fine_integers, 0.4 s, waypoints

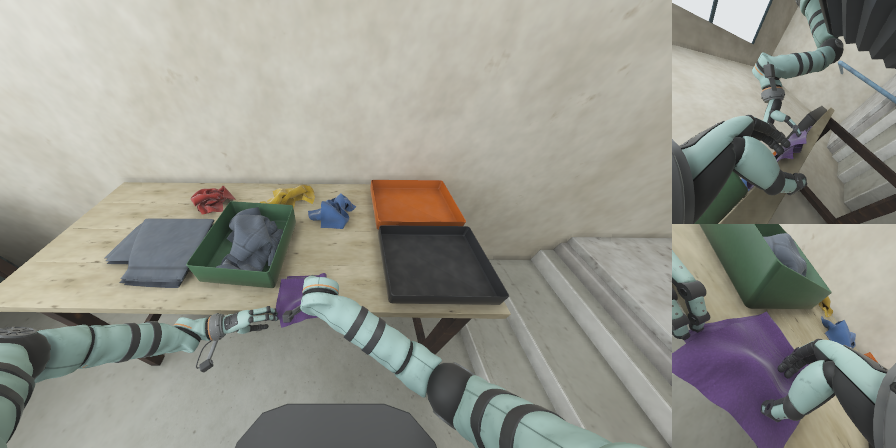R 433 68 814, -1 -1 -100, 97 25 -1, 41, tips 11 11 104, 17 65 105, 3 66 105. L 372 187 794, 24 -73 -65, -20 61 -76, 39, tips 13 -14 104, 18 -65 105, 3 -65 105. Base. Head 0 40. Camera 115 1 1429, 71 0 -70, 0 -100 0
43284,6791,81369,-19267,-24793,163,4135,1147,1115,10429,1744,6455,10505,348,6564,10488,37203,18698,79364,-4292,27011,-12538,3915,1265,-1360,10437,1796,-6533,10509,335,-6537,10523,0,0,0,-2,6987

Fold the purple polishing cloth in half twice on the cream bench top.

43231,6826,81159,-19255,-24777,172,4081,1260,1195,10440,1766,6498,10518,354,6564,10500,37852,16979,79384,-4337,27007,-12517,3959,1276,-1334,10439,1792,-6581,10510,338,-6540,10519,-7,0,-1,-7,6988
